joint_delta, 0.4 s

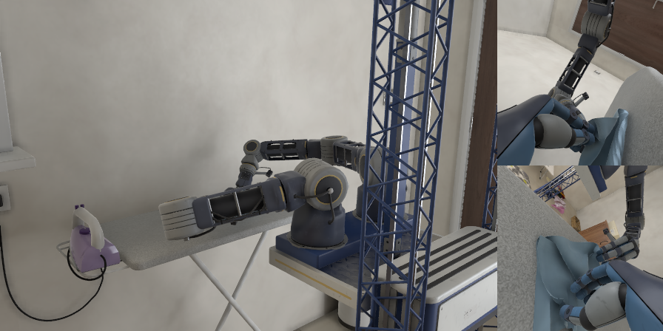R joints 31 94 85 66 -46 81 -110, 745 -23 905, 11 26 -96, -70 70 11, 20, tips 13 23 105, 18 55 105, 4 55 105, -11 56 103. L joints 69 99 70 115 8 19 -125, 665 46 934, 36 -65 -67, -18 66 -73, 0, tips 11 -35 105, 19 -41 105, 4 -39 106, -10 -38 103. Torso joints 600. Camera -619 1012 1498, 76 -60 -25, -62 -79 0

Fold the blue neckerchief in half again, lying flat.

R500512505495517508498501t500500500i500500500m500500500r500500500 Lt503484495i498508497m500505498r500500500
